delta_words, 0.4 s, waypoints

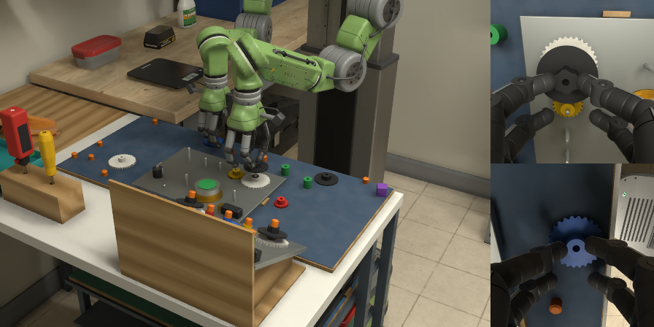R -79 761 1443, 0 100 0, 53 0 85, 13, tips 15 -11 145, 18 18 147, -18 22 146, -18 -22 147. L 1 713 1245, 0 100 0, -53 0 -85, 16, tips 19 10 146, 18 -22 146, -18 -25 146, -18 25 146. Base. Camera 793, 0 50 86, 100 1 0

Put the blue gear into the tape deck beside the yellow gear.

R down 1 tipaway 0 close 13t506504502i500495499m500500500r500500500 L left 1 down 4 close 15t500493497i500509497m500499500r500501500 B500500500
